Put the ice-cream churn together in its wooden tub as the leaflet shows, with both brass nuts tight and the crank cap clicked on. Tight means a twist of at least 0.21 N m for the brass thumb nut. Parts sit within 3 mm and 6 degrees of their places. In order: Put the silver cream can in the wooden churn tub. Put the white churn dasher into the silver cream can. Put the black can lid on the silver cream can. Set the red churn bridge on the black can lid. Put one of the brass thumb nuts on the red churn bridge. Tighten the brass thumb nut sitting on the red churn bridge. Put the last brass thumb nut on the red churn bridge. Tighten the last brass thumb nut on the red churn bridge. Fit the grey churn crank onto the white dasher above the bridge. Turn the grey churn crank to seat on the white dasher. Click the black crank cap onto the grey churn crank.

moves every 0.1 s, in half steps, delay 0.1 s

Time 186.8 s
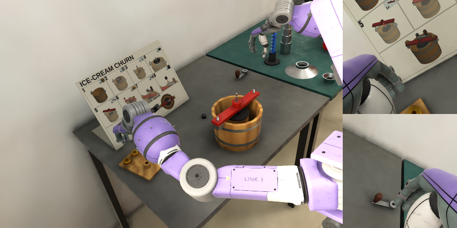C537 R571649533500600500458500591047t515516624i524577625m507578625r490540566e650626490 L436680444500600500576500435043t515481624i524423625m506424625r490460566e496646368

L500538500t500501500
L500532500
L501524499e500504494
L501512499
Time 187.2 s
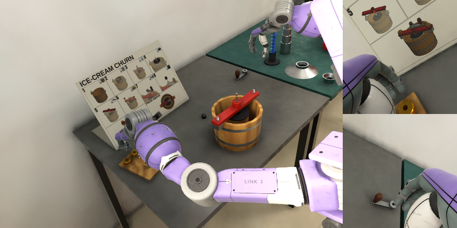C537 R571649533500600500458500591047t515516624i524577625m507578625r490540566e650625490 L436687443500600500576500435043t515482624i524423625m506424625r490460566e496649367

hold
L500502500
hold
hold
hold
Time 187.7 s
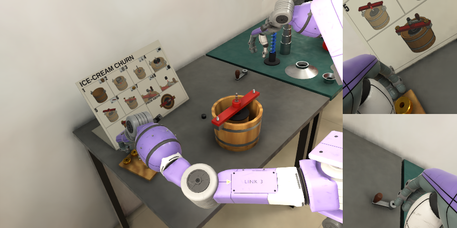C537 R571649533500600500458500591047t515516624i524577625m507578625r490540566e650625490 L436688443500600500576500435043t515482624i524423625m506424625r490460566e496649366

Lt500495500i500505500m500505500
Lt500489500i500511500m500511500
Lt500489500i500511500m500512500
Lt500497500i499501500m500502500
Lt502484495i499507498m500507497r500500498
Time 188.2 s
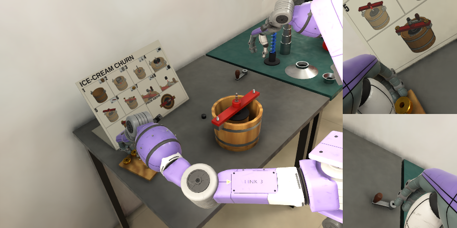C537 R571649533500600500458500591047t515516624i524577625m507578625r490540566e650625490 L436688443500600500576500435024t515473624i524433625m506434625r490460566e496649366

Lt504469488i498514496m499514494r500500497
Lt505460480i497522492m499521490
Lt505462481m499519491r500500497
Lt504464482i497522492r500500497
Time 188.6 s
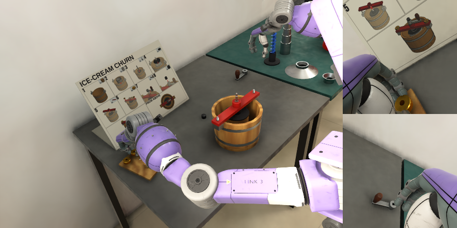C537 R571649533500600500458500591047t515516624i524577625m507578625r490540566e650625490 L436688443500600500576500435018t515468623i523433625m506437624r490460563e496649366

Lt504466484m499516493
Lt503469486i498520493m500515494r500500497
Lt503473489i497517495m500512495
Lt503476491i497514496m500510496r500499497
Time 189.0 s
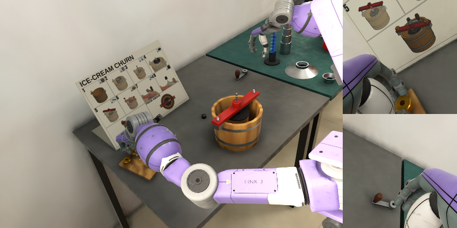C537 R571649533500600500458500591047t515516624i524577625m507578625r490540566e650625490 L436688443500600500576500435017t515468623i525434625m506437624r490460559e496649366

Lt503479492i497513496m500509496
Lt502487496i498510497m500505498r500499498
L500496500t501490498i499508498m501503499r500499498
L500490500t501490497r500499499
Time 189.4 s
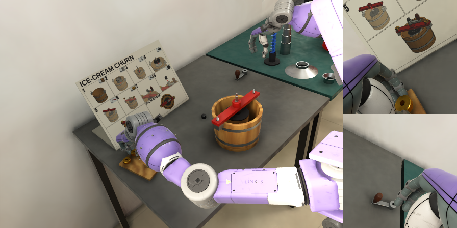C537 R571649533500600500458500591047t515516624i524577625m507578625r490540566e650625490 L436688443500600500576500435019t515470624i524434625m506437624r490458556e496649366

L500480500t501487497i499509498m500504499r500498499
L501472501t501487496
L503468500t501486496m500505498
L503468500t502487496
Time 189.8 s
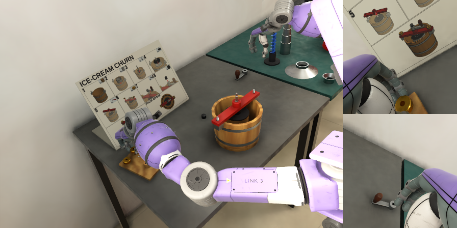C537 R571649533500600500458500591047t515516624i524577625m507578625r490540566e650625490 L436682443500600500576500435019t514470624i524434625m506436625r490457555e496647367

L501470499
L501478499
L501486499
hold
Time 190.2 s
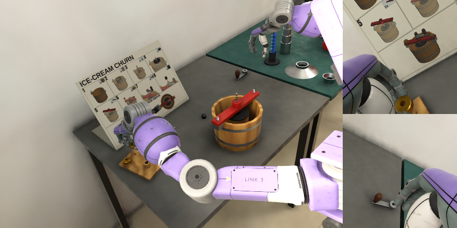C537 R571649533500600500458500591047t515516624i524577625m507578625r490540566e650625490 L437677443500600500576500435019t515470624i524434625m506437625r490457555e496645367

L500498500
hold
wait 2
L508488500
L518474498
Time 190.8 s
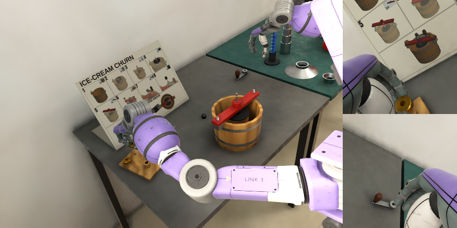C537 R571649533500600500458500591047t515516624i524577625m507578625r490540566e650625490 L437677443500600500576500435019t515470624i524434625m506437625r490457555e496644366

L531456496500502500500
L539448495500504500500
L542442495500504500500i498510497
L542440498t503484495i497511497m500506498
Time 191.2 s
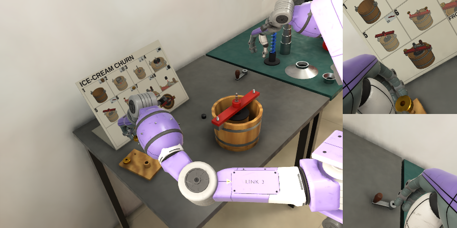C537 R571649533500600500458500591047t515516624i524577625m507578625r490540566e650625490 L445666442500600500575500434019t515470624i524434625m506437625r490457555e495642362

L541442500499504499500t503482494i497512496m500507497e498476493
L542444498t503481493e498474493
L547446496501504499500
L549446496501504499500t502480493i498513496
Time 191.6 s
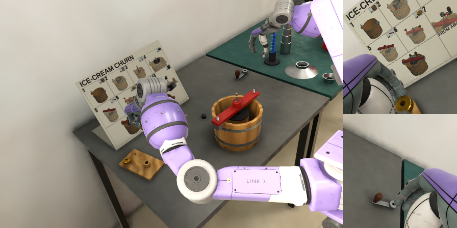C537 R571649533500600500458500591047t515516624i524577625m507578625r490540566e650625490 L454654442500600500573500432019t516469624i523434625m506437624r490457555e494637361

L554452495499504499500t502479493i498514496m500508497
L556462495499504499500
L562472497500504500500
L566478498500504500500
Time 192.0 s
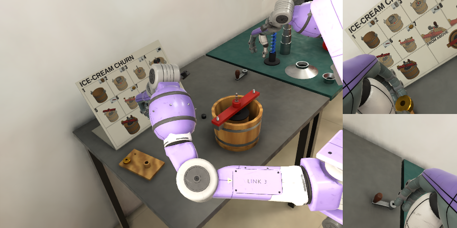C537 R571649533500600500458500591047t515516624i524577625m507578625r490540566e650625490 L468645441499600500571501430019t515469624i523434625m506437624r490457555e494635359

L571486500499506499500
L571492500t502481494i498513496m500507498
L575494501499504499500e500494497
L576494499501504499500
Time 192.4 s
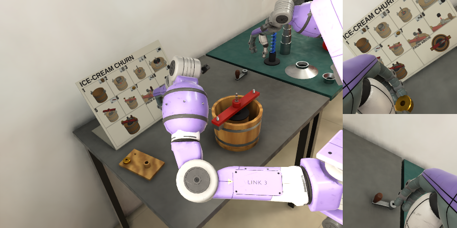C537 R571649533500600500458500591047t515516624i524577625m507578625r490540566e650625490 L482643440500600500569500428019t515469624i523434625m506437625r490457555e494634359

L575494498501504499500
L572494498499506499500t501482494i499512496m500506497
L572496498499506499500t501483494
L572498498e502484510
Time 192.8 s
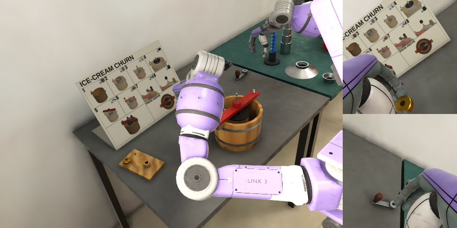C537 R571649533500600500458500591047t515516624i524577625m507578625r490540566e650625490 L498642440500600500567500425019t515469624i524434625m506437625r490457555e494634361

L572498498500504500500m500506498e501470501
L568498497t502481494e503464503
L557498497499504499500t503480493i498512496e503472506
L542500498m500507497e503478506
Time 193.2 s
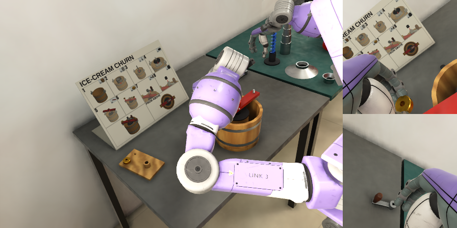C537 R571649533500600500458500591047t515516624i524577625m507578625r490540566e650626490 L512642439499600500565501424019t514469624i524434625m506437625r490457555e495628361

L523498499
hold
hold
hold
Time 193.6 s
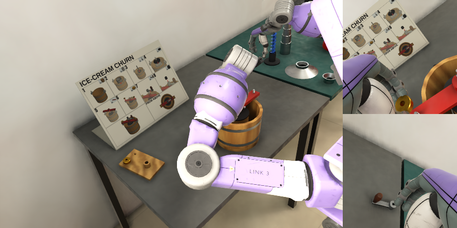C537 R571649533500600500458500591047t515516624i524577625m507578625r490540566e650625490 L515642439500600500564500424018t514469624i524434625m506437625r490457555e495626362

hold
hold
L500504500
L500510500
L499516499
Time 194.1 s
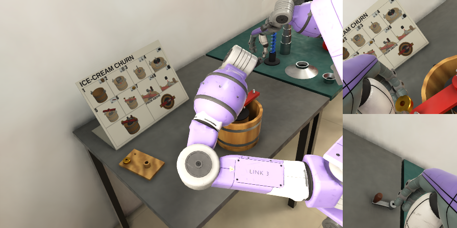C537 R571649533500600500458500591047t515516624i524577625m507578625r490540566e650625490 L515643439500600500564500424018t514469624i524434625m506437625r490457555e495626362

L499518499i497513496
L501518499
L501520499
L500520500
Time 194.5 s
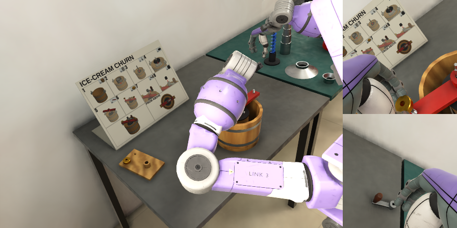C537 R571649533500600500458500591047t515516624i524577625m507578625r490540566e650625490 L515647439500600500564500423019t515469624i523434625m506437625r490457555e495629361

L499518499
L500514500
L500512500
hold
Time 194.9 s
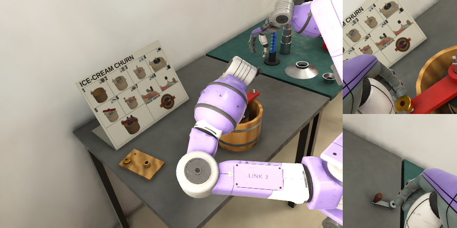C537 R571649533500600500458500591047t515516624i524577625m507578625r490540566e650625490 L515650439500600500564500423019t515469624i523434625m506437625r490457555e494631360

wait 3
L500500500
L500502500
L500504500
L500504500
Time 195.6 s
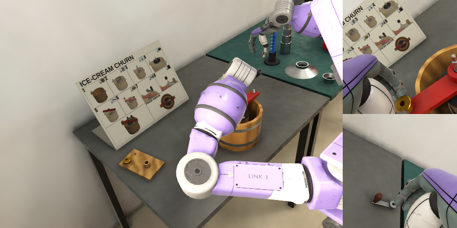C537 R571649533500600500458500591047t515516624i524577625m507578625r490540566e650625490 L514651439500600500564500424019t515469624i523434625m506437625r490457555e494631360

L500506500
L500506500
hold
L500502500
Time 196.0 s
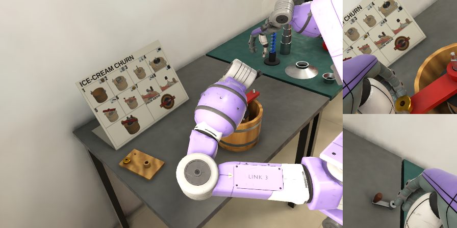C537 R571649533500600500458500591047t515516624i524577625m507578625r490540566e650625490 L514652439500600500564500424019t515469624i523434625m506437625r490457555e494631359

hold
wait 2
L500502500
hold
L500504500
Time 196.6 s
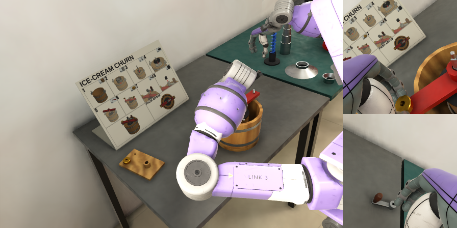C537 R571649533500600500458500591047t515516624i524577625m507578625r490540566e650625490 L514652439500600500564500424019t515469624i523434625m506437625r490457555e494632359

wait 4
L499504501
L499506501
hold
hold
L499504501500508500500t503479493i498514496
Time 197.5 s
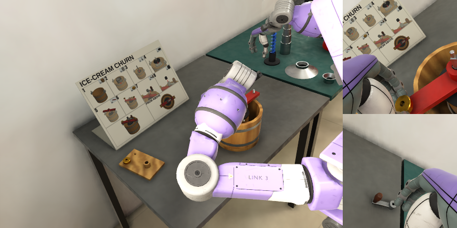C537 R571649533500600500458500591047t515516624i524577625m507578625r490540566e650625490 L514653439500600500564500424019t515470624i523434625m506438624r490457555e494632359

L499504501500518500500
L499506501500526500500
L499506501499534499500
L499506501499538499500e497506470
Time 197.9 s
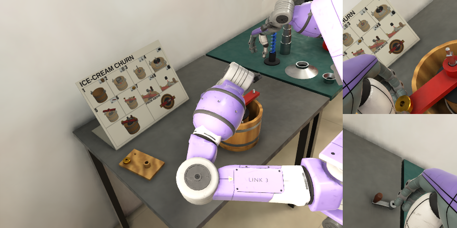C537 R571649533500600500458500591047t515516624i524577625m507578625r490540566e650625490 L514653439499600500553501415019t515470624i523435625m506438624r490457555e494633356

L499506501500540500500
L500506500500538500500t502479493i499513496m500505499
L500506500499538499500
L499506501499538499500
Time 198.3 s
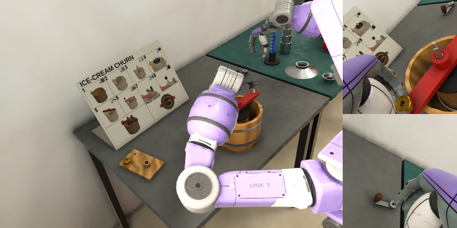C537 R571649533500600500458500591047t515516624i524577625m507578625r490540566e650625490 L514653439500600500528500404019t515470624i524434625m506438624r490457555e494635352

L499506501500538500500t503481494
L500506500500538500500
L500506500500540500500
L500506500499540499500t502482494i497512496m500504498
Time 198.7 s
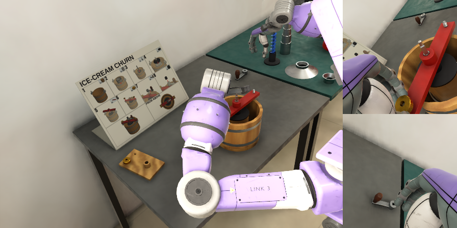C537 R571649533500600500458500591047t515516624i524577625m507578625r490540566e650625490 L514653439500600501496501400019t515470624i524435625m506438625r490457555e494637350

L500506500499538499500
L500506500500538500500t502483495i498512496
L500506500500540500500t502480494i499513496m500505499
L500504500497540500500t503478492i498515495m500507498e501502514
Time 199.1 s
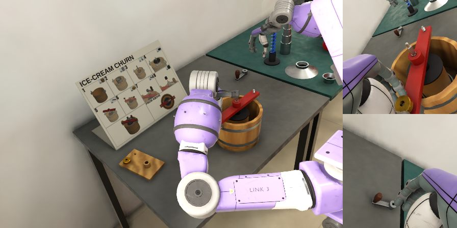C537 R571649533500600500458500591047t515516624i524577625m507578625r490540566e650625490 L514653439500600501472501404019t515470624i523434625m506437624r490457555e494638352

L500506500497538500500
L500506500500538500500
L501506499500538500500t503479493
L501506499499538501500
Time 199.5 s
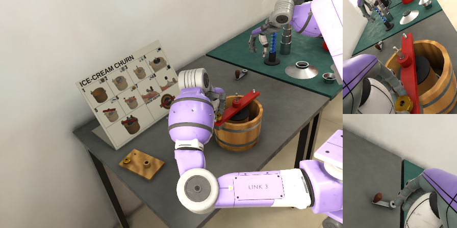C537 R571649533500600500458500591047t515516624i524577625m507578625r490540566e650625490 L514653440500600501444501417018t515469624i523434625m506437625r490457555e494639356

L500506500497538500500
L500506500499538499500
L501506499500540500500
L501506499499538501500t502480493i499514495m501506498
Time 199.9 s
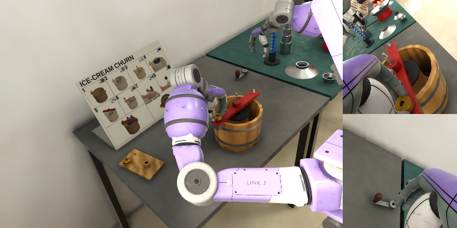C537 R571649533500600500458500591047t515516624i524577625m507578625r490540566e650625490 L514653440501600501426501433018t515469624i523434625m505438625r490457555e495640363

L501506499499538501500
L501506499499540501500e504492531
L500506497497540500500
L500506497497538500500
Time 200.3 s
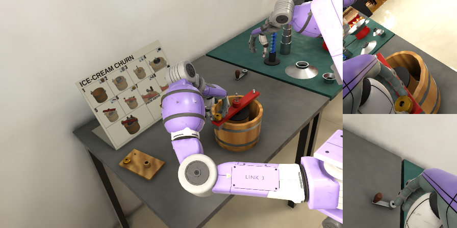C537 R571649533500600500458500591047t515516624i524577625m507578625r490540566e650626490 L514653440500600500409500460018t513470624i524435624m506437625r490457555e496638369

L500506497499538501500
L499506499500532500500t505479493
L499506499500522500500e504488517
L499506499499512501500
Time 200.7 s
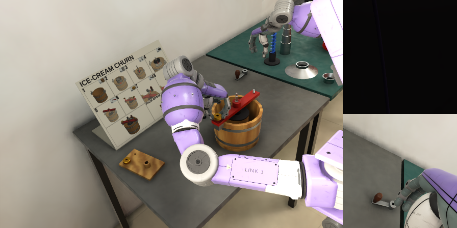C537 R571649533500600500458500591047t515516624i524577625m507578625r490540566e650626490 L514653440501600501402501479018t513470624i524435624m506437625r490457555e497637375

hold
hold
L500504497t504484495i498510497m500505498
L500502497t501494498i499504499m500502499e498494496
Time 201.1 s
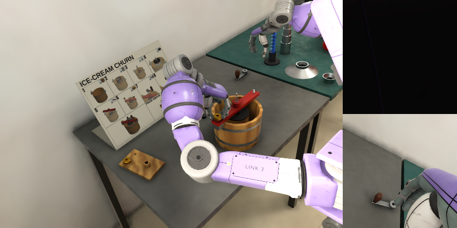C537 R571649533500600500458500591047t515516624i524577625m507578625r490540566e650625490 L514653440500600500402500482019t514470624i524435624m506437625r490457555e498636375

Lt500501500i500499500m500499500e498492496
Lt500501500i500499500m500499500
Lt500501500i500498500m500498500
Lt500502500i500498500m500497500
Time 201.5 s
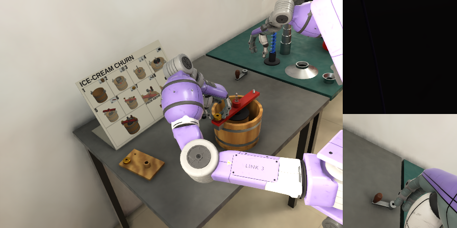C537 R571649533500600500458500591047t515516624i524577625m507578625r490540566e650625490 L514653440500600500402500483023t513472624i524433624m506435625r490457555e497635375

Lt501506500i500494500m500492500r500501502
Lt501508500i500493500m500491500r500501505
Li500495501r500501505
Li500499501m500498501r500501505
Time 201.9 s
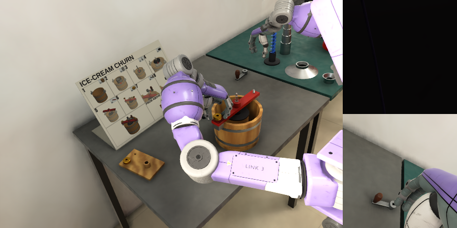C537 R571649533500600500458500591047t515516624i524577625m507578625r490540566e650625490 L514653440500600500402500483038t514479624i524426625m506426625r490458560e497635374

Lt501501501r500501505
L500500500500492500500r500501504
L500500500500484500500r500501503
L499500499500474500500r500501502
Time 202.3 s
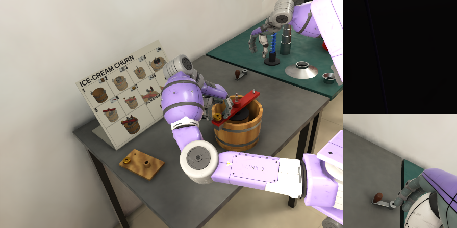C537 R571649533500600500458500591047t515516624i524577625m507578625r490540566e650625490 L514653440500600500403500477039t515480625i524427625m506426626r490459565e497636373

L500498497500466500500
L500498497501462499500
L500500500501462499500
L500502500500464500500
